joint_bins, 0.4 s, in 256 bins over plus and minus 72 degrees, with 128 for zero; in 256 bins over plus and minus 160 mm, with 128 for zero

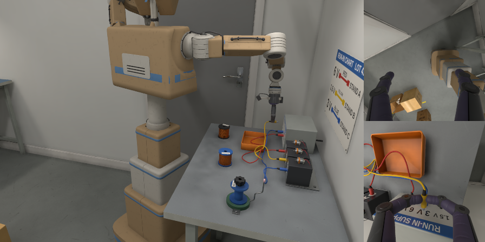R joints 96 58 -123 85 -77 4 95, 311 -511 85, -21 -14 -97, 90 36 -25, 4, tips 0 -11 129, 0 10 130. L joints -22 144 21 114 -55 39 -122, 344 376 323, 0 0 -100, 0 -100 0, 126, tips 0 75 146, 0 -74 147. Torso joints 606. Base. Camera -895 -941 604, 70 60 -39, 65 -76 -1

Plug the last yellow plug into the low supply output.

112 102 124 86 134 142 114 0 128 128 128 128 128 128 129 128 128 129 128 128 128 255 128 128 128 128 128 128 128 128 128 128
